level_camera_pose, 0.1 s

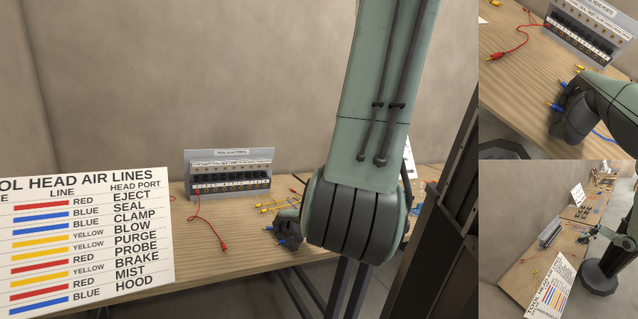R 178 493 592, -14 99 -7, -42 0 91, 9, tips 22 36 128, 23 76 130, 8 53 89, -13 49 80. Base. Camera 491, 2 32 95, 100 -6 0
R544623398486599493458500591009t500500500i500500500m500500500r500500500 B500500500

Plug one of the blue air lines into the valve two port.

R544623398486599493458500591007t500502500i500496500
